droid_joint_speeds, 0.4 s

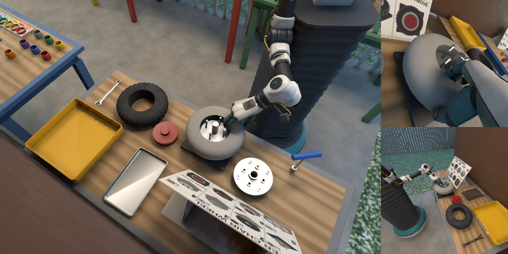R joints 9 2 85 -43 -83 77, 439 -364 89, 3 -15 -99, 24 -96 15, 50, tips 16 15 124, 24 80 125, 7 80 125, -10 41 57, -21 41 52. Torso joints 462. Base. Camera 921 -519 887, -51 -3 -86, -3 100 -1

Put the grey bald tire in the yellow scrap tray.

[0.01, -0.04, 0.16, -0.17, -0.09, -0.10, 0.64, 0.000, 0.000, 0.000, 0.000, 0.000, 0.000, 0.000, 0.000, 0.000, 0.001, 0.004, -0.002, 0.000, 0.000, 0.000, 0.000, 0.000, 0.000, 0.000]
